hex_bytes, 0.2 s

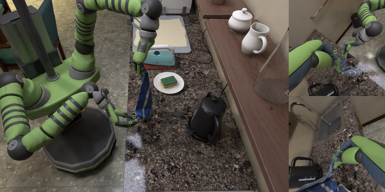R -30 816 571, 91 38 16, -1 42 -91, 0, tips 14 34 146, 24 45 145, 6 45 144. L -1 599 663, 11 98 19, 36 -22 91, 0, tips 14 -35 146, 24 -48 144, 7 -49 144. Camera 991, 1 76 65, 100 -1 0

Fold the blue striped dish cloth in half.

8698417BF84E7646DAFFF80080080080080080080080080082682E81D8197B78B8FFF800800800800800800800800800
